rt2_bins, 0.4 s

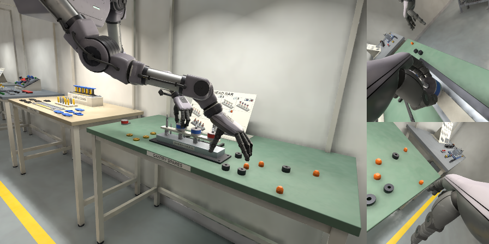R 622 8 983, 0 0 -100, 100 0 0, 96, tips 15 -12 123, 26 105 124, 5 106 125, -16 106 122, -40 102 103. L 353 314 979, 0 0 -100, -77 64 0, 39, tips 14 -20 124, 23 -73 125, 5 -75 125, -12 -42 56, -28 -40 51. Base. Camera 666 -679 1235, -28 93 -23, 95 30 5

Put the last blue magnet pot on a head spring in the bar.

0 128 128 128 128 128 128 0 128 128 128 128 128 128 128 128 128 128 128 128 128 128 128 127 128 124 128 128 128 138 126 153 133 129 115 130 128 114 131 128 129 128 128 128 128 128 128 128
